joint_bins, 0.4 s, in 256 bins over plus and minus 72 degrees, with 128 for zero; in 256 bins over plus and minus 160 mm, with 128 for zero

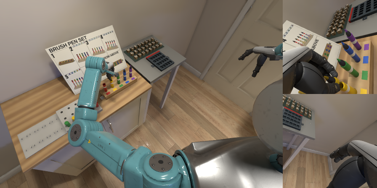R joints 70 49 -26 116 59 -110 39, 484 -297 302, 0 0 -100, 100 0 0, 96, tips 15 -12 123, 21 106 124, 4 106 125. L joints 55 50 -29 81 59 -72 1, 596 400 139, 2 0 -100, -98 18 -2, 11, tips 15 -34 124, 24 -59 125, 7 -60 125. Torso joints 340. Base. Camera 53 309 742, 56 -11 -82, -10 -99 6

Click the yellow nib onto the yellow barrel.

128 128 128 128 128 128 128 255 128 128 128 128 128 128 128 128 128 127 128 128 128 128 129 128 0 129 126 127 127 128 127 128 128 128 128 128 128 128
